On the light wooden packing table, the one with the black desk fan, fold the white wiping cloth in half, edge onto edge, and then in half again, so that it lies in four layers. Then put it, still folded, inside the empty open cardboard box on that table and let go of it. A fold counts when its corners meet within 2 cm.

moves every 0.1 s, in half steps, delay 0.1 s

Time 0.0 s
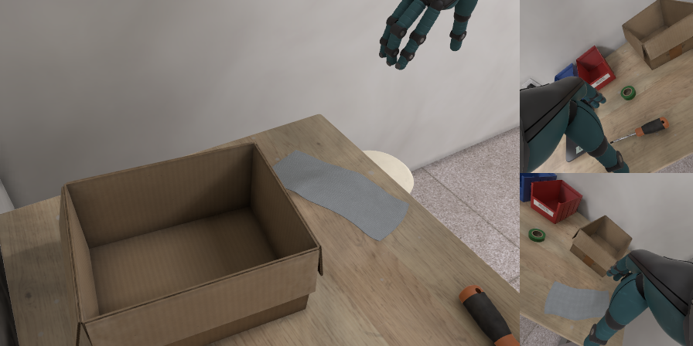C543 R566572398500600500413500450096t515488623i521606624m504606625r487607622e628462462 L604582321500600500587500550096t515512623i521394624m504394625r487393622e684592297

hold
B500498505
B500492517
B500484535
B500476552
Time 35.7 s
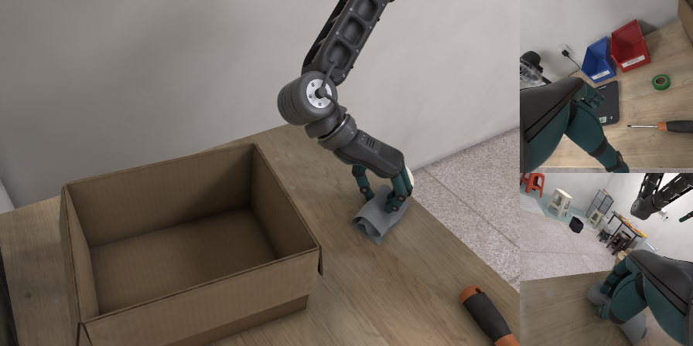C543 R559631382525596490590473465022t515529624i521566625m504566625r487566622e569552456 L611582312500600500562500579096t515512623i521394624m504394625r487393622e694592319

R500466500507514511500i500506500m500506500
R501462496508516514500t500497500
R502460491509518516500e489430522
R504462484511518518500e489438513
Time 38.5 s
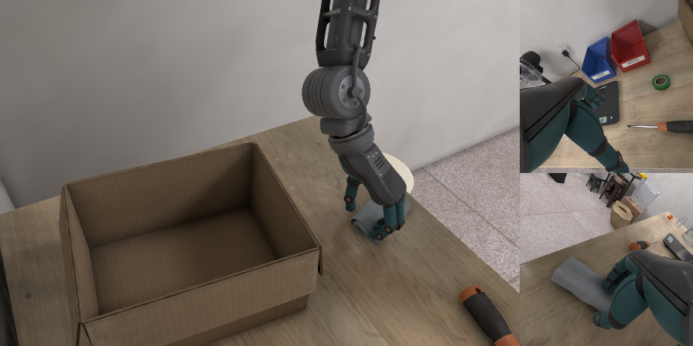C543 R551630369495600504579506439040t515519625i521574626m504574625r487575622e548511432 L611581312500600500562500579096t515512623i521394624m504394625r487393622e695591319

R508454508497502497500
R521454517497502495500
R533466522497502495500
R537482523497502495500
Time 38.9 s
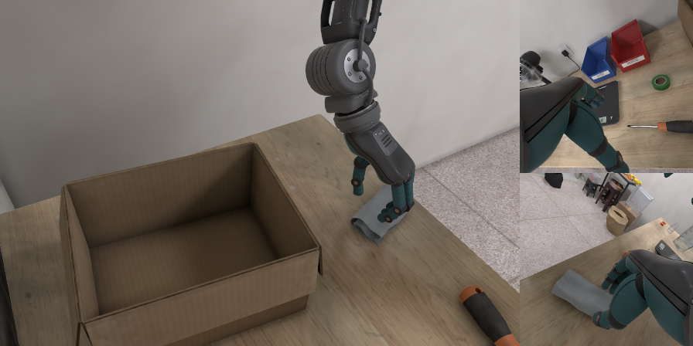C543 R554622372498600501578503438040t515519625i521574626m504574625r487575622e551508440 L611582312500600501562500579096t515512623i521394624m504394625r487393622e694592319

R530494521
R518500514499500496500
hold
hold
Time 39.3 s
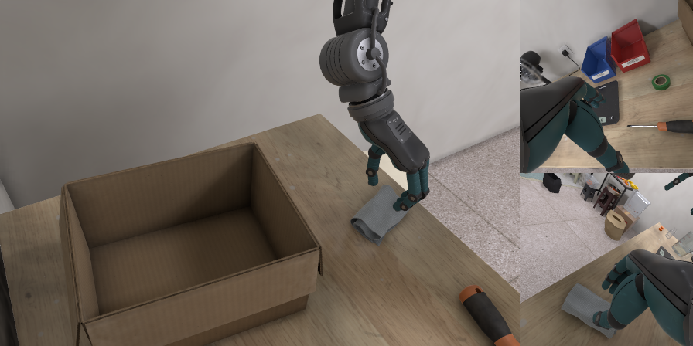C543 R559620376500600500578500437040t515519625i521574626m504574625r487575622e553506445 L611582312500600501562500579096t515512623i521394624m504394625r487393622e694592319

hold
R493508504497500497500e504522515
R488518508494502493500e510544530
R486526510491504490500e510558530
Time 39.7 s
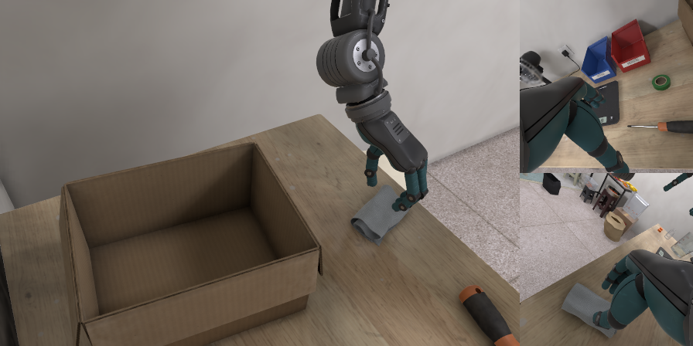C543 R558621376502600498578498437040t515519625i521574626m504574625r487575622e554507446 L611581312500600500562500579096t515512623i521394624m504394625r487393622e694592319

R489530507491504490500e510554522 Le498500501
R491530506494502491500e501534502 Le498500501
R495530505497502495500
R497528503497500497500
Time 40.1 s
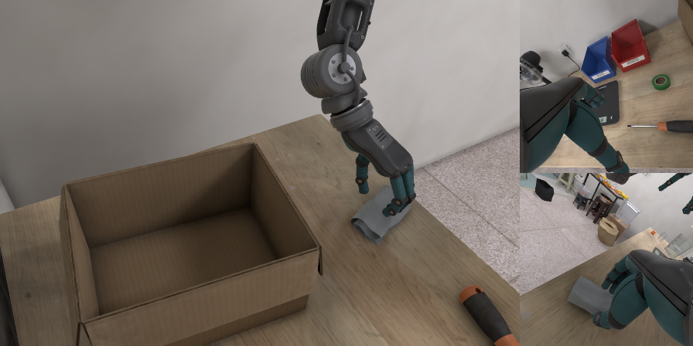C543 R557627377508599493576489436040t515519625i521574626m504574625r487575622e555517450 L611582312500600500562500579096t515512623i521394624m504394625r487393622e694592319

R498526499
R500524500e482492465
R502520499t500505500i500496500m500496500r500496500e484490465
Rt500506500i500494500m500495500r500495500e488490472
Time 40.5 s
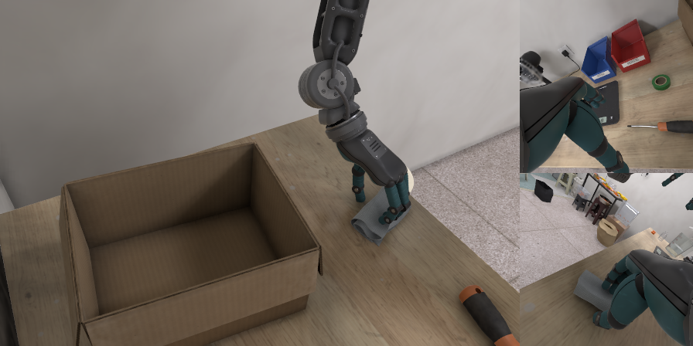C543 R557632377510599492576488436040t515519625i521574626m504574625r487575622e552517444 L611582312500600500562500579096t515512623i521394624m504394625r487393622e695592319

R503506497t500506500i500494500m500495500r500495500
R509504495t499505500i500494500m500495500r500495500e494496485
R509504495t499506500i500494500m500495500r500495500e494496487
R509504495i500494500m500495500r500494500e497496490
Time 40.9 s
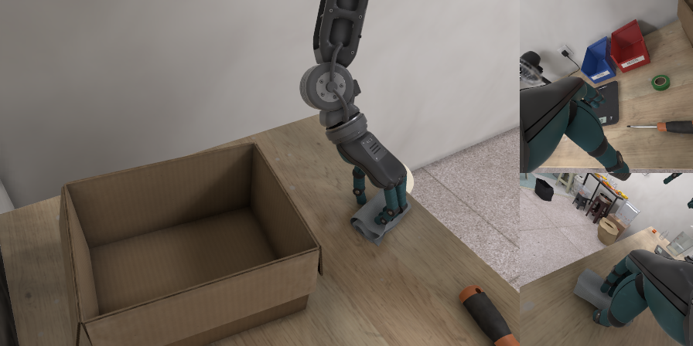C543 R557632376509599493576488436028t515523625i521566626m504567626r487568622e550514440 L611582312500600501562500579096t515512623i521394624m504394625r487393622e695592319

R510504497t500507500i500494500m500495500r500494500e499498496
R509504495t499507499i500494500m500495500r500494500
R511502495t500508499i500494500m500494500r500494500
R509502495t500507500i500493500m500494500r500494500
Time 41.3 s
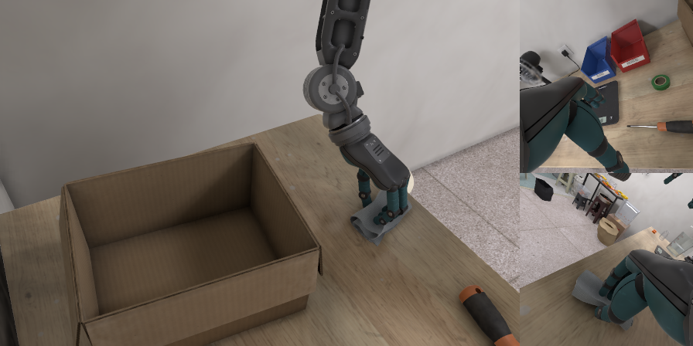C543 R558632375509599493576488436016t515529625i521559626m504561626r487560622e549513438 L611582312500600501562500579096t515512623i521394624m504394625r487393622e694592319

R508502498t500506500i500493500m500494500r500494500
R506500498t500507500i500492499m500494500r500494500
R505502497t500509499i500492498m500494500r500494500
R507502496t501509499m500494499r500494500
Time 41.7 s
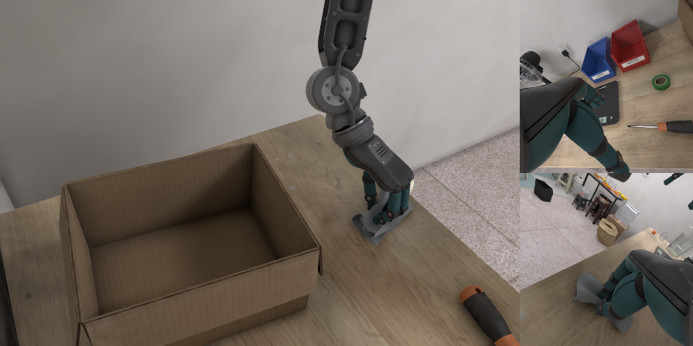C543 R559632375509599492576488436006t514533626i521553626m504554626r487553622e549513438 L611582312500600500562500579096t515512623i521394624m504394625r487393622e694592319

R505502497t501505499i500496499m500493499r500495499
R506502498t501512497i499494498m500497499
Rt501518495i499491497m500496498
R502494499t502523493i499489496m501496497
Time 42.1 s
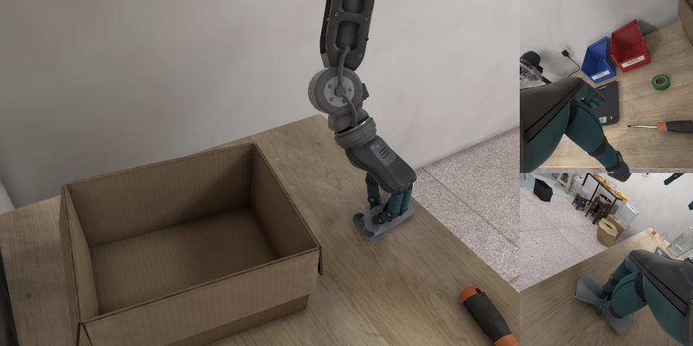C543 R560632374509599492576488436003t515532626i521550626m504550626r487548622e549513437 L611582312500600500562500579096t515512623i521394624m504394625r487393622e694592319

R502482499
R502470499t502523492i498489495m500495497
R502460499e515482531
R502448499
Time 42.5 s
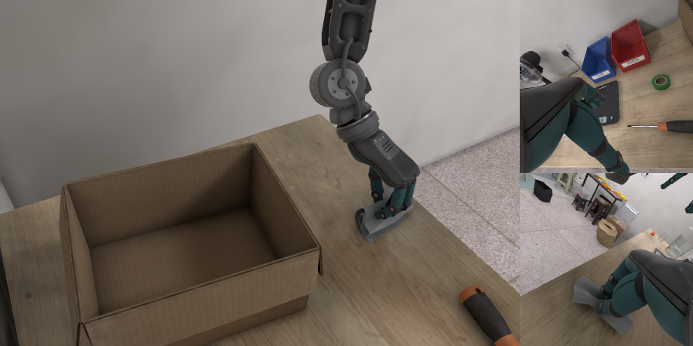C543 R560628374509599492576488436001t515534626i522550626m504550625r487548622e550511439 L611582312500600501562500579096t515512623i521394624m504394625r487393622e694592319

R501440498t502521493
R499436498
R499440498
R500460500
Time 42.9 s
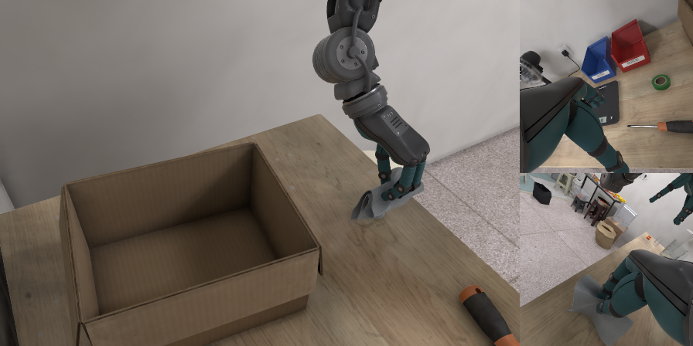C543 R560616374509599492576488436001t515535626i521551626m503550625r487547621e553504443 L611582312500600501562500579096t515512623i521394624m504394625r487393622e694592319

R500482500
hold
R500500500
hold
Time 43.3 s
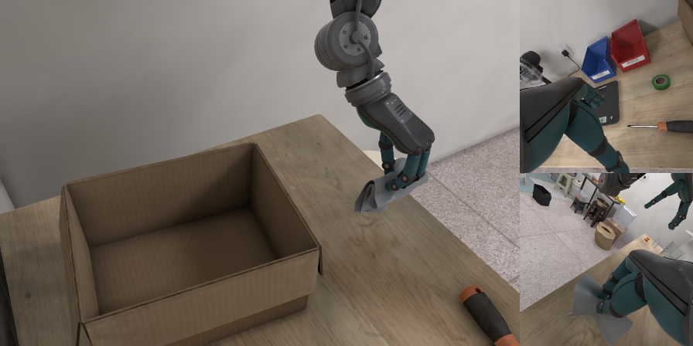C543 R560612374509599492576488436001t515535626i521551626m503550625r487547621e554498443 L611582312500600501562500579096t515512623i521394624m504394625r487393622e694592319

hold
hold
hold
hold
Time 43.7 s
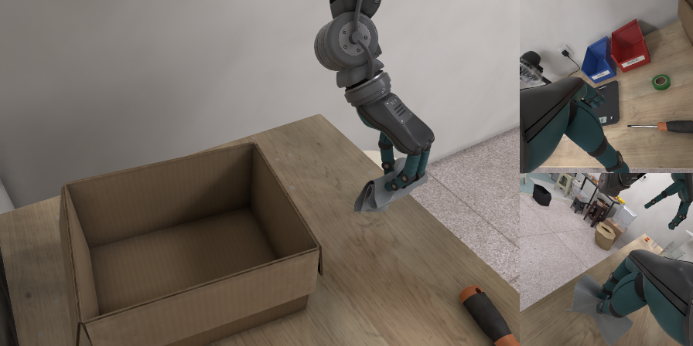C543 R560612374509599492576488436001t515535626i521551626m503550625r487547621e554499443 L611582312500600500562500579096t515512623i521394624m504394625r487393622e694592319

hold
hold
hold
hold
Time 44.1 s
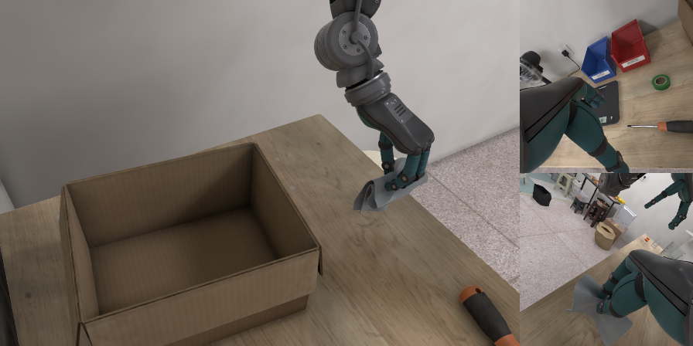C543 R560612374509599492576488436001t515535626i521551626m503550625r487547621e554499443 L611582312500600500562500579096t515512623i521394624m504394625r487393622e694592319

hold
hold
hold
hold
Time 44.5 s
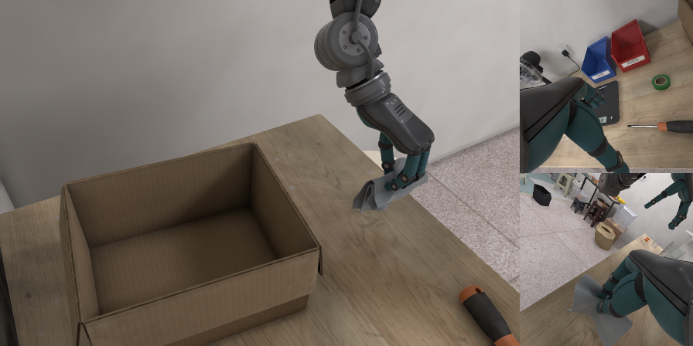C543 R560612374509599492576488436001t515535626i521551626m503550625r487547621e554499443 L611582312500600500562500579096t515512623i521394624m504394625r487393622e694592319

hold
R499470498500504500500
R497436497498508501500
R488412495496520499500
R481408493496530499500
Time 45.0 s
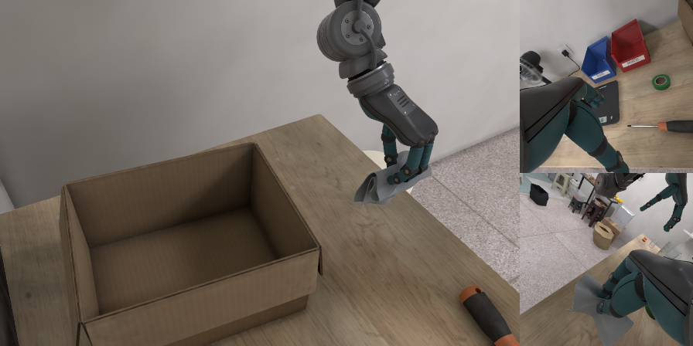C543 R560606374509599492574488434001t515535626i521551626m503550625r487547621e556493443 L611582312500600501562500579096t515512623i521394624m504394625r487393622e694592319

R472410487496538499500
R462416481496540499500
R448426475496540499500
R436436470494538500500
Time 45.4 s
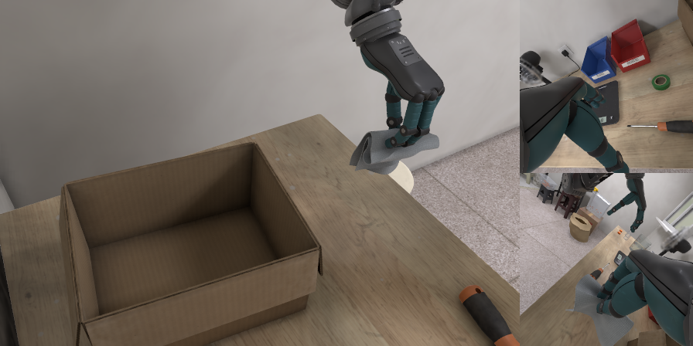C543 R554588371506599487556485419001t514535626i521551626m503550625r487547621e564479447 L611582312500600501562500579096t515512623i521394624m504394625r487393622e694592319

R426448464494538500500m501495498
R422458463494540500500
R419468460494540500500
R416476458494540500500
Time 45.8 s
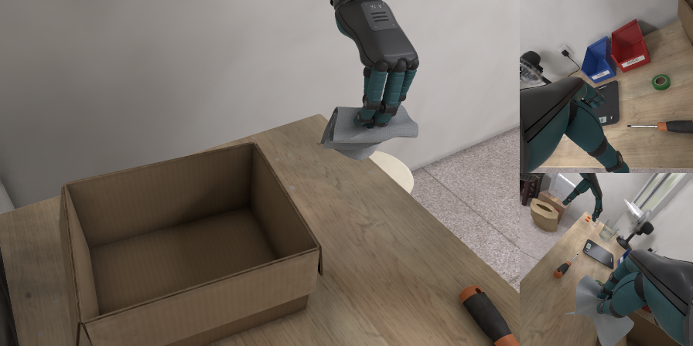C543 R540577364503598482532482407001t514535626i521551626m503550626r487547621e567476448 L611582312500600501562500579096t515512623i521394624m504394625r487393622e694592319

R414484457496540501500
R412486457496540501500
R412490459494540502500t503521493
R412494459494540502500
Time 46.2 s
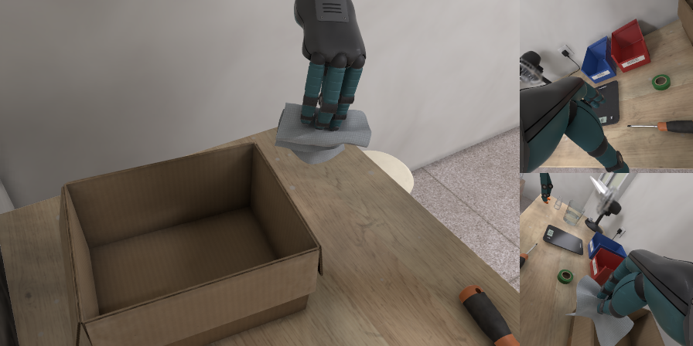C543 R523573356498598479506479402001t514535626i521551626m503550626r487547621e564478445 L611582312500600500562500579096t515512623i521394624m504394625r487393622e694592319

R414498459494540502500
R412500457494540502500
R412502457494540502500
R412504457494540502500
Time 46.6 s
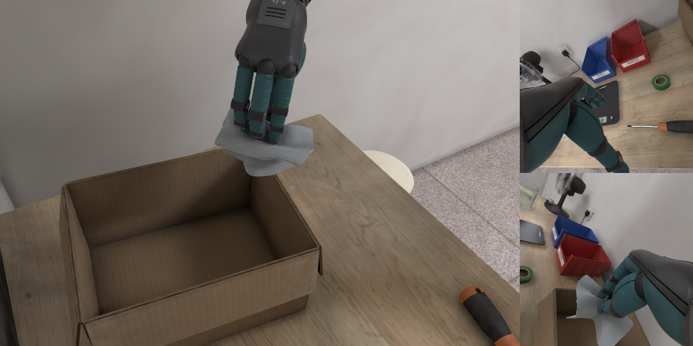C543 R505572347491597476479475406001t513535626i521551626m503550626r487548621e559482439 L611582312500600500562500579096t515512623i521394624m504394625r487393622e694592319

R412508457494540502500
R412510457494540502500
R414512459496540501500
R416516458497538503500
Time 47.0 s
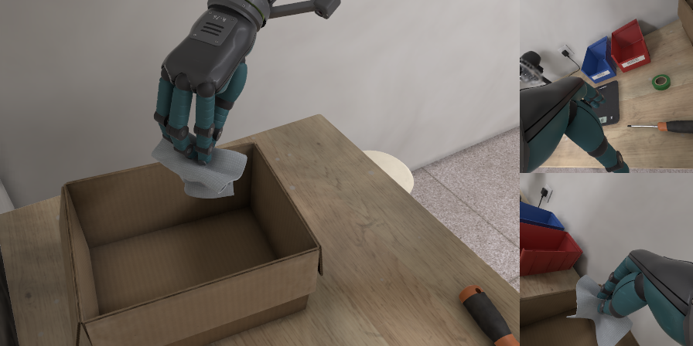C543 R487573338485596476454472416000t513535626i521551626m503550626r487548622e553486429 L611582312500600500562500579096t515512623i521394624m504394625r487393622e694592319

R428524463497530503500
R443528472497520503500
R467520484
hold
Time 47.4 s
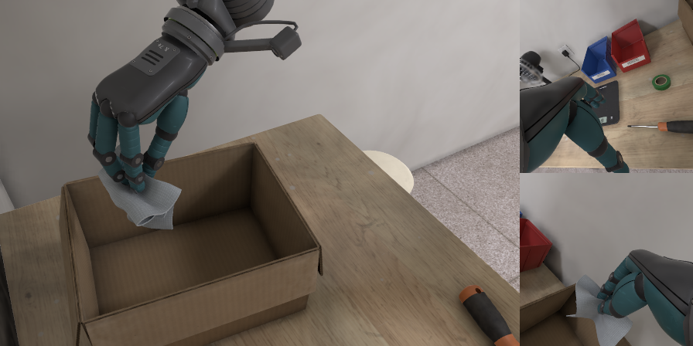C543 R473577331480595477437470428000t513535626i521551626m503550626r487548622e548492416 L611582312500600500562500579096t515512623i521394624m504394625r487393622e694592319

hold
hold
hold
hold
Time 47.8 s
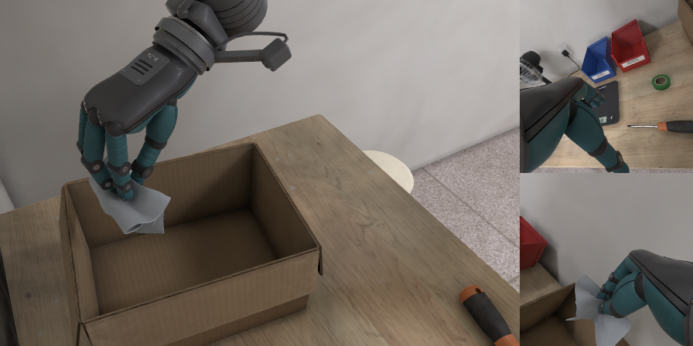C543 R471578330479595477437469429000t513535626i521551626m503550626r487548622e548494415 L611582312500600500562500579096t515512623i521394624m504394625r487393622e694592319

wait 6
R500502500 L500502500
R500512500e499510498 L500512500e504508499
R500528500e499524498 L500528500e504524499
R501544502e500540500 L500544500e502540501
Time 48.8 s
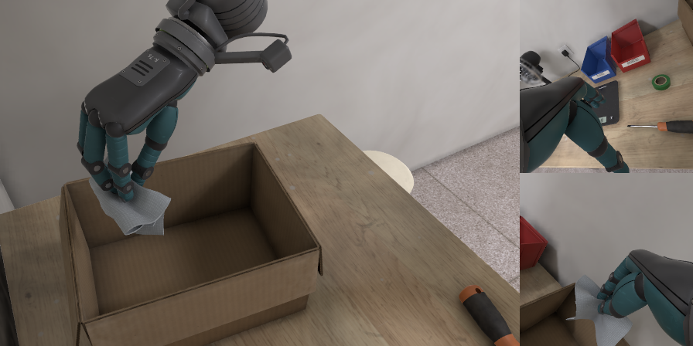C543 R471579330479595477437469429000t512535626i521551626m503550626r487548622e548495415 L611582312500600500562500579096t515512623i521394624m504394625r487393622e694593319

R501554502e498552501 L502554499e504548501
R500556500e498556501 L500556500e506548500
R499550498e498550501 L500550500e504546501
R499544498e501546502 L500544500e501544502
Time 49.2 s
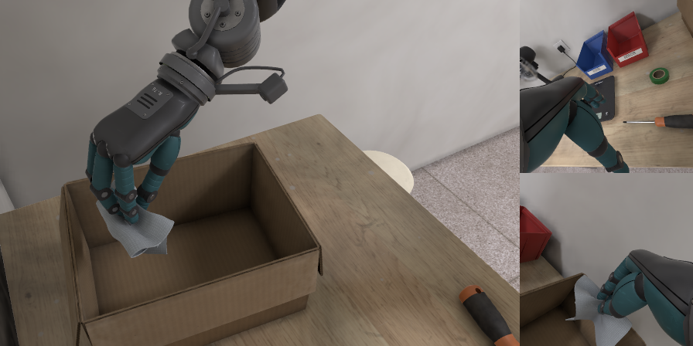C543 R471589330479595477437469429000t512535626i521551626m503550626r487548622e547504415 L611593312500600500562500579096t515512623i521394624m504394625r487393622e696602319

R500544500e501546502 L500544500e500544500
R501544502e501544502 L500544500e500544500
R500544500e500544500 L500544500e500544500
R500542500e500544500 L500542500e498544501
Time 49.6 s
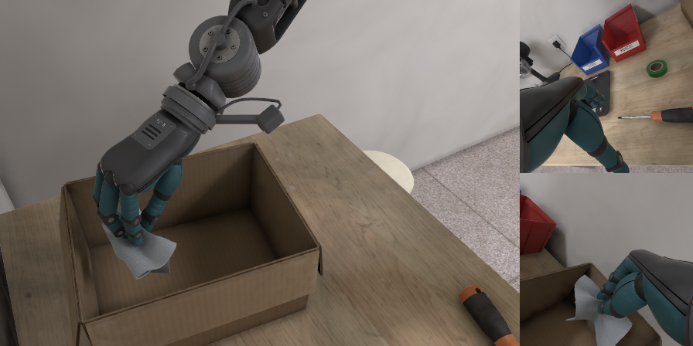C543 R471598330479595477437469429000t512535626i521551626m503550626r487548622e547514415 L611602312500600500562500579096t515512623i521394624m504394625r487393622e696611319

R500544500e500544500 L500544500e498544501
R500542500e500542500 L500542500e498544499
R500534500e503534497 L500532500e491542498
R500518500e503520497 L500518500e491528498
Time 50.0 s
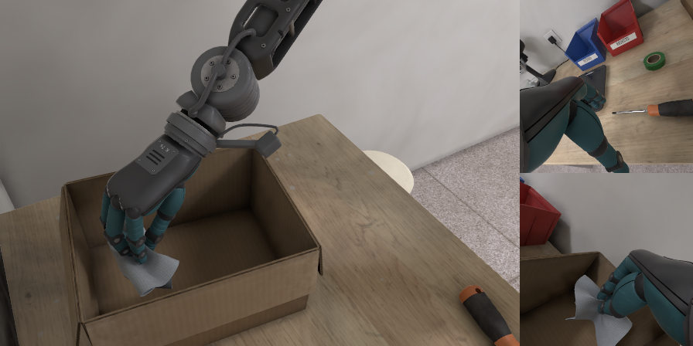C543 R471607330479595477437469429000t512535626i521551626m503550626r487548622e547523415 L611611312500600500562500579096t515512623i521394624m504394625r487393622e696619319

Re502506499
hold
hold
hold
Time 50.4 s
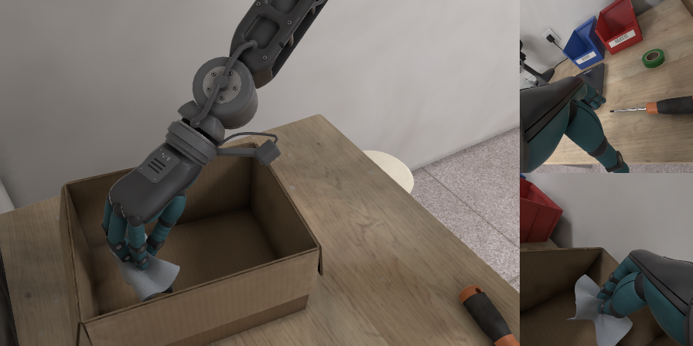C543 R471609330479595477437469429000t512535626i521551626m503550626r487548622e548525415 L611613312500600500562500579096t515512623i521394624m504394625r487393622e694623319

R500502500
hold
hold
R500510500499502498500
R502524501
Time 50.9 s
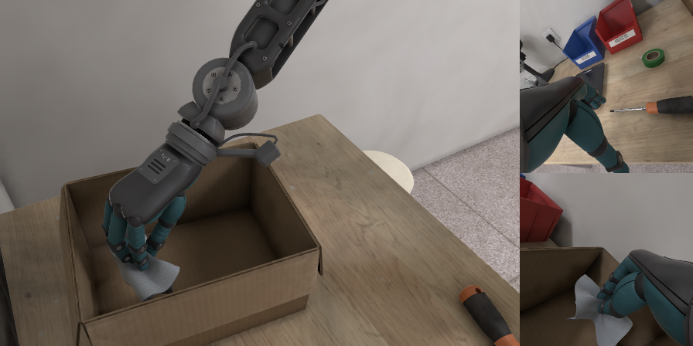C543 R471610330479595477437469429000t512535626i521551626m503550626r487548622e548525415 L611613312500600500562500579096t515512623i521394624m504394625r487393622e695623319

R506534507
R511536511
R517532518503500497500
R520526521509500494500
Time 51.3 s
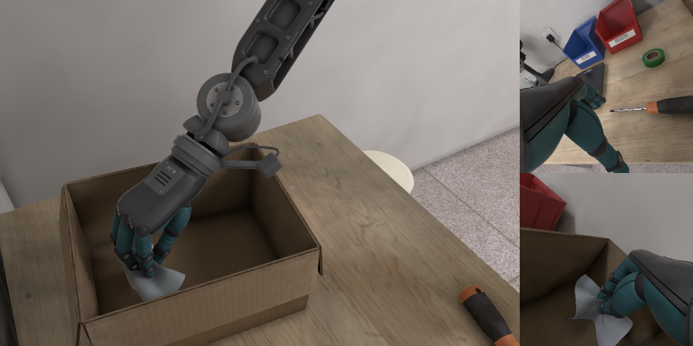C543 R473616331480595477436469429000t512535626i521551626m503550626r487548622e547529417 L611613312500600500562500579096t515512623i521394624m504394625r487393622e695623319

R521520523512500491500
R521522523511500489500
R521522523511500487500
R523522525513500488500
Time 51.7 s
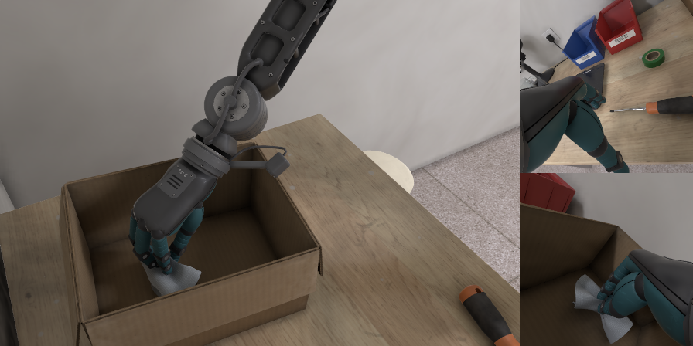C543 R477621336486598484434479428000t512535626i521551626m503550626r487548622e547526415 L611613312500600500562500579096t515512623i521394624m504394625r487393622e695623319

R523522523513500488500
R523522523513500488500
R521522525513500488500
R521520525513500488500
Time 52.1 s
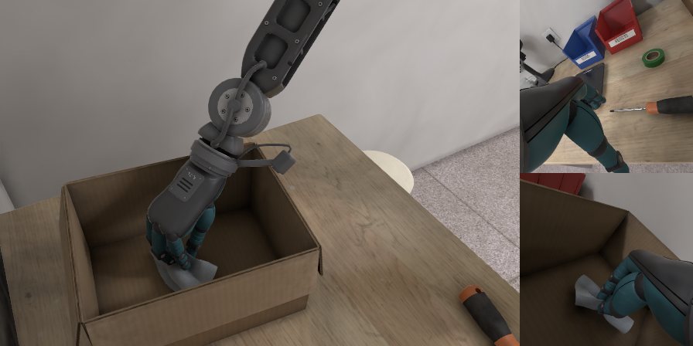C543 R482625342494600493433491426000t512535626i521550626m503550626r487548622e549521409 L611613312500600500562500579096t515512623i521394624m504394625r487393622e695623319

R521518523512500491500
R520514520510500491500
R514510513507500494500
hold
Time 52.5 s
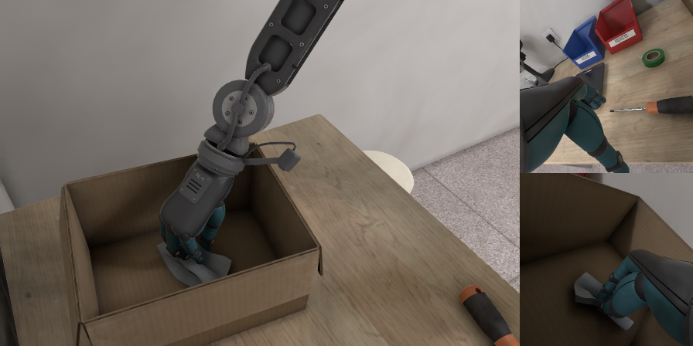C543 R486629346501600500433501426001t513535626i521550625m503550626r487548622e550517404 L611613312500600500562500579096t515512623i521394624m504394625r487393622e695623319

hold
hold
Rt504521493i499489496m501495497
Rt503513496i500497499m501502499r500506501
Rt502497499i500512501m500514500r499519502
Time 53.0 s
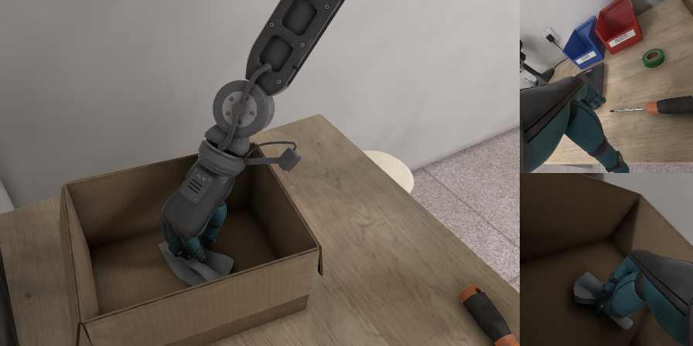C543 R486629347501600501433502426001t513535626i522550626m504551626r487548622e551517403 L611613312500600500562500579096t515512623i521394624m504394625r487393622e695623319

Rt502486499i500522501m500522501r498527502
R500500500t502483499i499523499m500516499r501519500
Rm500511499r502509498
Ri499506499
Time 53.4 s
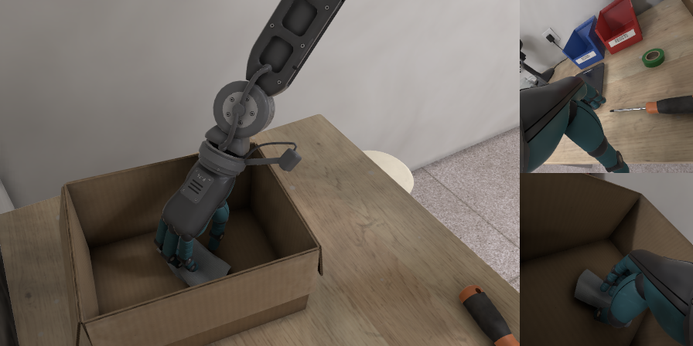C543 R486629347501600501433502426035t515522624i521571626m504571625r487574623e551517403 L611613312500600500562500579096t515512623i521394624m504394625r487393622e695623319

Rt500499500i500501500
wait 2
R500498500
R503486503
R503470505
